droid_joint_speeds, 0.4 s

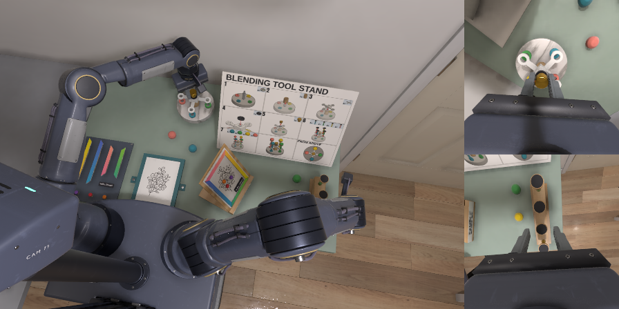R joints 51 8 -15 115 14 34 -79, 248 -524 135, 25 0 -97, 0 -100 0, 48. L joints -14 72 22 52 -42 72 -103, 596 -33 96, 0 0 -100, -59 81 0, 26. Torso joints 542. Base. Camera -9 -276 1105, 36 6 -93, 17 -99 0

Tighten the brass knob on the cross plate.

[0.00, 0.00, 0.00, 0.00, 0.00, 0.00, 0.00, 0.56, 0.00, 0.00, 0.00, 0.00, 0.00, 0.00, 0.00, 0.65, 0.000, 0.000, 0.000, 0.000]
